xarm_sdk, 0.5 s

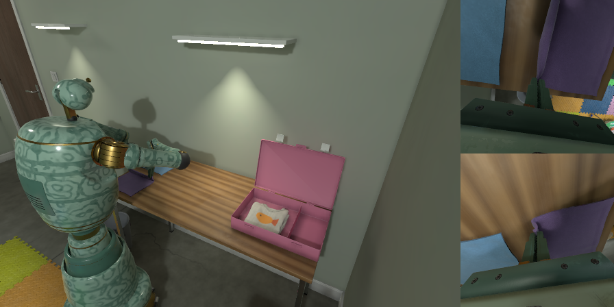R 427 -36 42, -8 23 -97, -99 4 9, 3. L 432 146 42, -10 -22 -97, -99 4 10, 3. Base. Camera -485 -1071 877, 78 42 -47, 48 -88 1
right.set_servo_cartesian([426.6, -35.9, 42.4, 174.4, 12.8, -93.4])
right.set_gripper_position(23)
left.set_servo_cartesian([431.5, 146.4, 42.5, 174.4, -13.0, -91.0])
left.set_gripper_position(24)
base.move(0.0, 0.0, 0.0)

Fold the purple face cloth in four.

right.set_servo_cartesian([380.8, -34.9, 88.0, 170.1, 12.3, -94.4])
right.set_gripper_position(0)
left.set_servo_cartesian([388.7, 147.6, 89.1, 170.5, -13.2, -90.1])
left.set_gripper_position(0)
base.move(0.0, 0.1, 0.0)
